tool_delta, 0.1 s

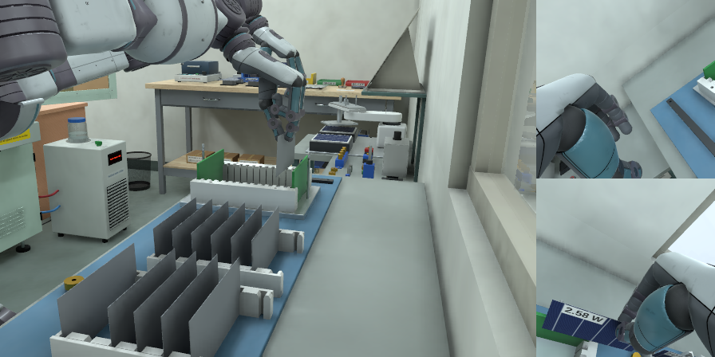R 33 169 935, 8 99 -7, 88 -11 -46, 0, tips 22 51 152, 25 67 154, 9 56 78. L 30 125 1341, -1 100 0, -94 -1 34, 41, tips 22 -27 153, 30 -89 155, 6 -88 155. Base. Camera 351, 0 27 96, 100 -2 0

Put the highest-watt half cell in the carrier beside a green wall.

R550490510498495500500t501508498i501493498m500500500 L500500500500500500501t500501500i500500500m500499500 B500500500
